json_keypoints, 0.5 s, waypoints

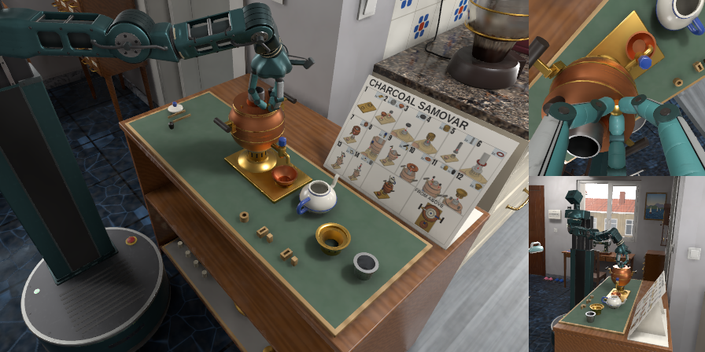R 421 539 249, -3 -2 -100, 33 -94 1, 8, tips 0 -12 151, 10 6 151, -12 7 152. Base. Camera 1083 -24 778, -57 47 -67, 64 77 0
{"arm": {"points": [423.9, 541.8, 368.9, 415.9, 552.3, 248.8, 425.2, 525.4, 249.2], "thumb": [0.0, -12.2, 150.9], "index": [9.9, 5.7, 151.4], "middle": [-12.1, 7.0, 151.6]}, "base": [0.0, 0.0, 0.000]}

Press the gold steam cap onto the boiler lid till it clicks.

{"arm": {"points": [424.1, 542.4, 373.7, 411.8, 564.2, 253.3, 429.4, 513.8, 254.2], "thumb": [-1.0, 16.9, 130.9], "index": [-26.2, -14.3, 119.4], "middle": [23.9, -15.0, 117.6]}}
